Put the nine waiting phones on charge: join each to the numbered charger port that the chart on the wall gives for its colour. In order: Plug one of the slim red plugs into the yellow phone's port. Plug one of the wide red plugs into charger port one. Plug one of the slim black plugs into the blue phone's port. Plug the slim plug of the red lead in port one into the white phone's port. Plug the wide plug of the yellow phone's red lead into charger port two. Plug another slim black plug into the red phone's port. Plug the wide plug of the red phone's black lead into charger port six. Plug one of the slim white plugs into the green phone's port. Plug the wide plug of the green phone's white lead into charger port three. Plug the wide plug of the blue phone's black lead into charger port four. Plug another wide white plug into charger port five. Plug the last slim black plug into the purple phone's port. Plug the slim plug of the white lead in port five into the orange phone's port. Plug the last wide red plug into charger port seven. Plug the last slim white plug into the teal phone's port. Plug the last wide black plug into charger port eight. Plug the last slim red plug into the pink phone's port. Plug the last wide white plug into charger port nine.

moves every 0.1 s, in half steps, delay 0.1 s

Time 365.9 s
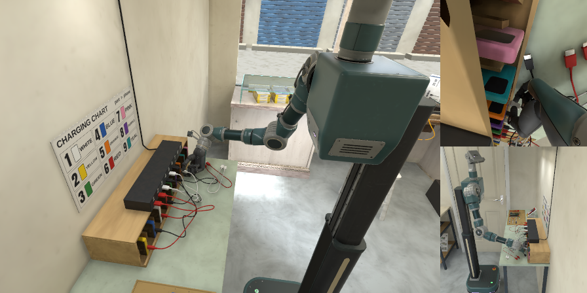C533 R463670462443508418511599502000t517538605i518559607m506545562r489543556l478542551e562622465

Rt503512494i502490495
R498498504
R497498505t503511494
R497498505
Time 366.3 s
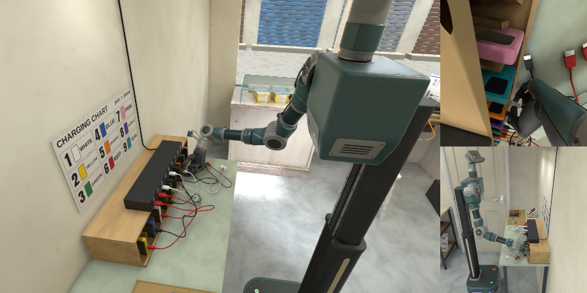C533 R463670462443508418511599502000t517538605i518560607m506545562r489543556l478542551e562622465

R497498505
R498498507
R498498507
R498498507
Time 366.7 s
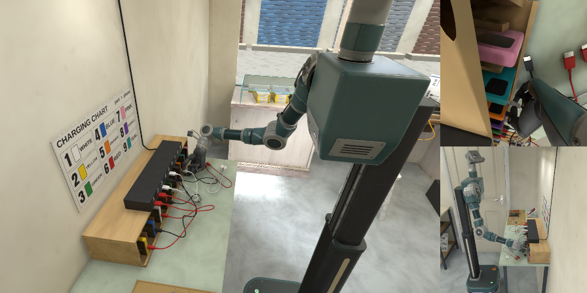C533 R463670462444508418511599502000t517538605i518560607m506545562r489543556l478542551e562621466

hold
R497498505
hold
hold
R495498507t504516491i503486492m500500501
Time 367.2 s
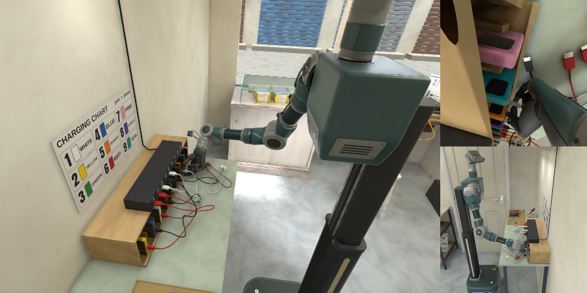C533 R463670463444508418511599502000t517538605i518560607m506545562r489543556l478542551e562621466

R493498508t504518489i503484490
R492498509i504483490
R490498510t505518488i504483489
R487498513
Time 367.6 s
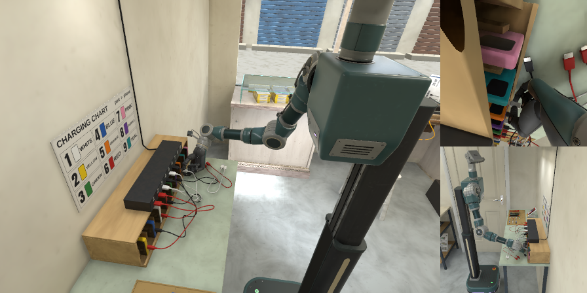C533 R463670463444508418511599502000t516539605i518560608m506545563r489543556l478542551e561621466

R484498512
R483498514
R483498514t505518489i504482489m500500499
R483498514
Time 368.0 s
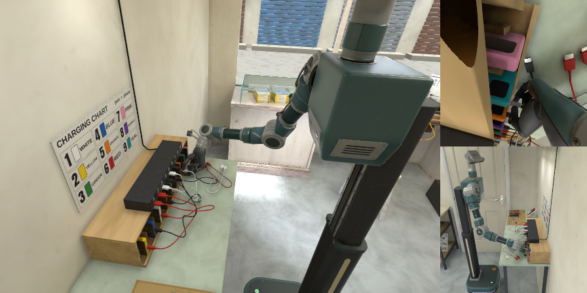C533 R463670463444508418511599502000t515539605i518560608m506545563r489543556l478542551e560621466

hold
hold
hold
R489496506
R492496503502504503500
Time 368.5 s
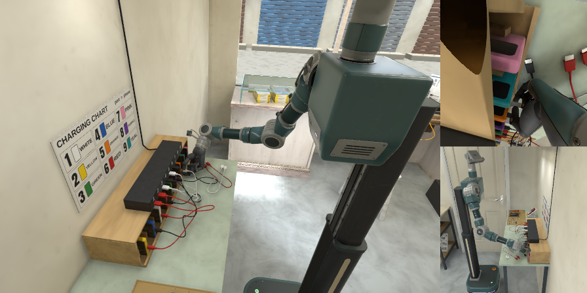C533 R463670464444508418511599502000t513539605i518560609m506545562r489543556l478542551e559620467

R494498499501510502500
R496496498500514503500
R496496498500518503500
R497496500500518503500
